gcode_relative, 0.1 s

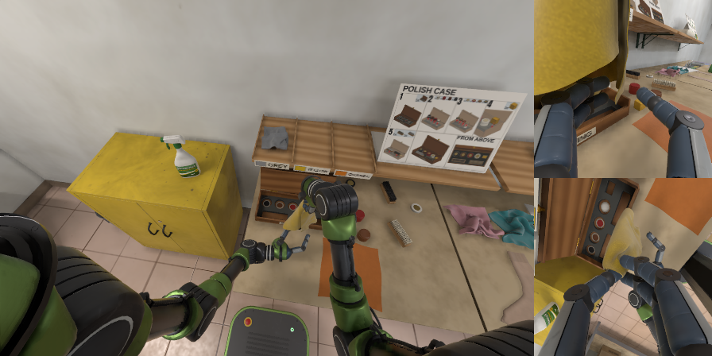R 479 -75 1183, 21 0 -98, -85 -49 -19, 0, tips 0 -6 147, 12 4 147, -12 2 147. L 469 -87 961, 70 -71 7, -71 -70 0, 33, tips 0 26 146, 12 -24 147, -12 -25 147. Base. Camera 106 11 1811, 59 9 -80, 14 -99 0

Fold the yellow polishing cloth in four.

T2 G91 G1 X1.4 Y-0.1 Z0.1 A0.0 B0.0 C0.0 S32.7
